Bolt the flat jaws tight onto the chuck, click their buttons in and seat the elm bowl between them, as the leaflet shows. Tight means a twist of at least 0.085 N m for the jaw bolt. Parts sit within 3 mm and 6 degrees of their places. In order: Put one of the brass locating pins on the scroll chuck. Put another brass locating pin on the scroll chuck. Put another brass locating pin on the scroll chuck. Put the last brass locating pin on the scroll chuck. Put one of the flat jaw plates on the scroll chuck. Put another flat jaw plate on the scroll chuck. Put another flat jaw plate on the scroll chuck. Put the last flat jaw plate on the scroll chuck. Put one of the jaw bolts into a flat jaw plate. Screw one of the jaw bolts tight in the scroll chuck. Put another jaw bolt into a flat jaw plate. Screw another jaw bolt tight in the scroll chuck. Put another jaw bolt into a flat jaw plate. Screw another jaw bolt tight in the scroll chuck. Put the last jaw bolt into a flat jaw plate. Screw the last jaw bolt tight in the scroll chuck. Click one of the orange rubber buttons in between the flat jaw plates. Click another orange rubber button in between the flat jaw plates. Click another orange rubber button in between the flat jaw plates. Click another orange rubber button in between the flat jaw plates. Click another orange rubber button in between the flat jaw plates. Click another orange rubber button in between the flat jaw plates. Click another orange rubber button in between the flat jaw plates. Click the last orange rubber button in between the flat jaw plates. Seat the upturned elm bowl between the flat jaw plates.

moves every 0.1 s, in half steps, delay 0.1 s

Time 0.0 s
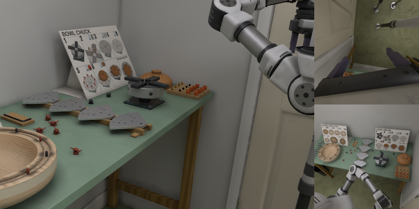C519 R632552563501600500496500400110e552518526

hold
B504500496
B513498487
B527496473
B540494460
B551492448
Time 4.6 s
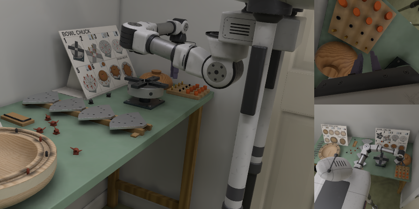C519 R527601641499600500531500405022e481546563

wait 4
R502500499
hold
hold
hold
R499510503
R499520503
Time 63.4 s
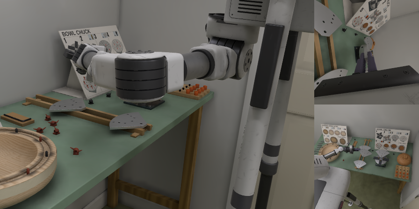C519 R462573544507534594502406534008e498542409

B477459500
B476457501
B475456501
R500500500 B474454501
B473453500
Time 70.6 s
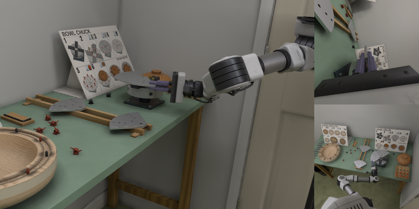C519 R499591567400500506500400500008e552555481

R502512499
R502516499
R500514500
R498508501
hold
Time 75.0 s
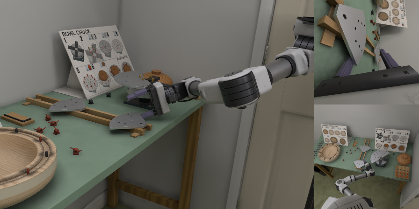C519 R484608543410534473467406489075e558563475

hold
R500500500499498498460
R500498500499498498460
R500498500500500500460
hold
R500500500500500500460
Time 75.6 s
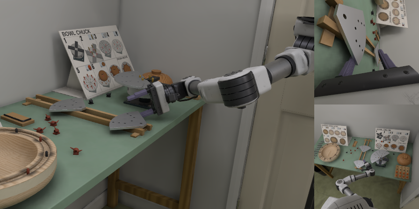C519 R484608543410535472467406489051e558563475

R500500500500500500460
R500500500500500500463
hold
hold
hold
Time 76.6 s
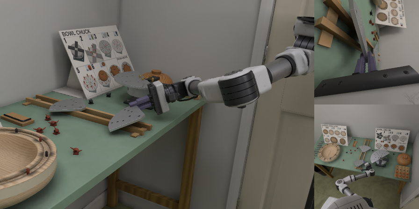C519 R484607542410534472468406490008e558563475

R503496501
R503496501
R500496500
R500494500
R500492500
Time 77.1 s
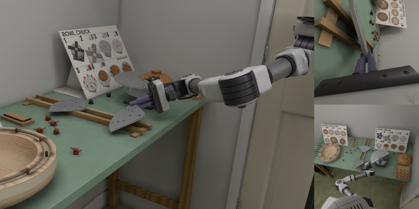C519 R484606543411535472466406489008e558562474

hold
hold
hold
R501474502
R500452504499504498500
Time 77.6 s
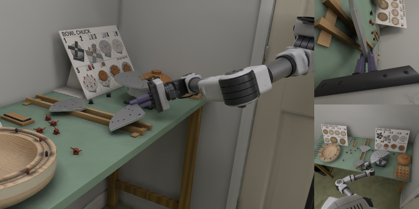C519 R484604543411535472466407489008e558562474

R503434519502514492500e501452486
R507432535503524485500e505444479
R514438547501534477500
R518448551499540473500
R521450552499544473500
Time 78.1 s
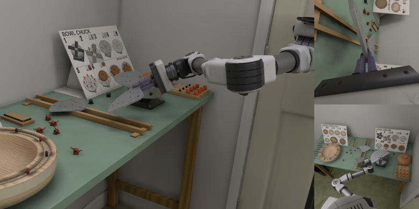C519 R487589552414551493449414496008e560549469

R526448552498544476500
R530442556497546481500
R534436563497550486500
R539432572496552493500
R544434583497552499500e500454504
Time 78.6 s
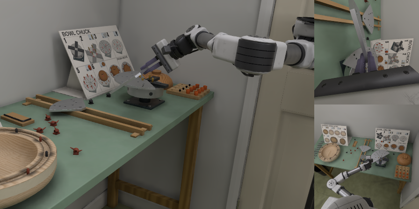C519 R494575567429565526439424521008e563535466

R551450595502550508500e491480512
R553470603508548514500e483508516
R550496598512546518500e483540514
R542516586518544520500e489566506
R537524573523542522500
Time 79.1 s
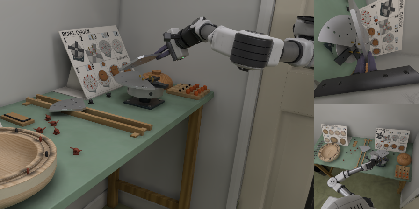C519 R506569592440554559461416538008e560539469

R534526559526538523500
R533522548528536523500
R533520541533536523500
R532516535534534521500
R535516531535532518500
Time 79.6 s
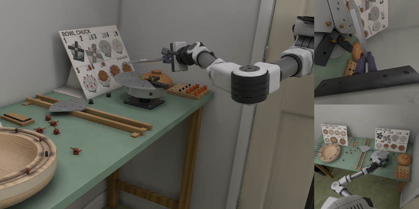C519 R515575605458525587488403522008e564562467

R537526526535530515500
R535536522533528512500
R526544515523518508500
R516544509512508505500
R506530503
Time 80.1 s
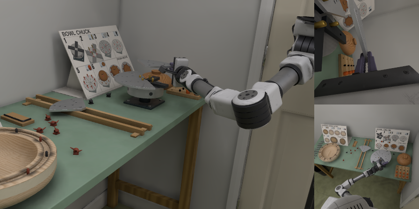C519 R522584611475500597499400500008e569577470

hold
hold
hold
R503506505500502500500
R504512507
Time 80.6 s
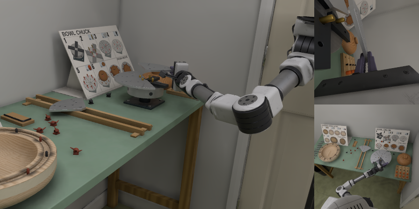C519 R522586611475501597499400500008e569578470

R506518506498502501500
R505518504
R501514502
R500510500
R499508498
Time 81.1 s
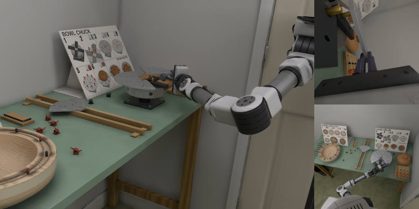C519 R523590612476502597499400501008e569580471

R500508500
R500508500
R500506500
R500504500
hold
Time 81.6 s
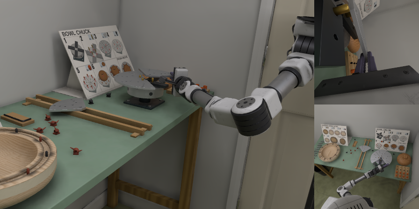C519 R522592612476502597499400502008e569581472

hold
hold
R500504500
R500510500
R502516499
R500514500
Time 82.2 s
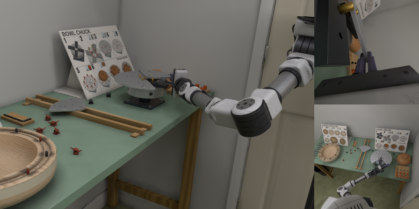C519 R523594612476502597499400501008e570582472

R500508500
hold
hold
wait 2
R500502500502500499540
R500502500502500499540
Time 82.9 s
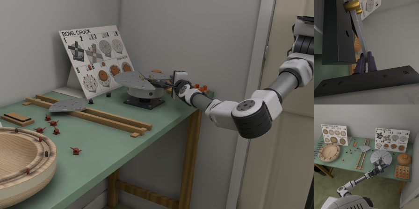C519 R523595612476501597499400501008e570583472

R500502500500500500540
R500500500499500498540
R500500500499500498540
R500500500502500499540
R500500500502500499535
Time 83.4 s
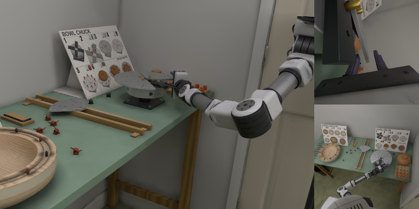C519 R523595612476502597499400501055e570583472

R500500500500500500500
hold
hold
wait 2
R504496482
R508488464
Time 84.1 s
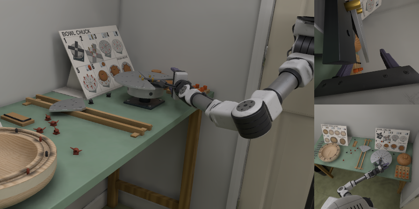C519 R523595611476502597499400501075e571582471

R510466451
R512444455
R506422469
R503412489
R502422499
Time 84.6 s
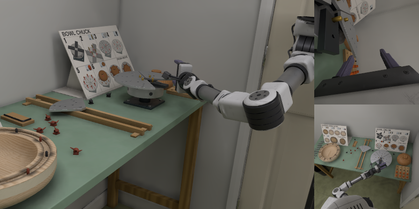C519 R525580602476502597499400501075e573570462

R501444502
R500470500
hold
hold
hold
hold
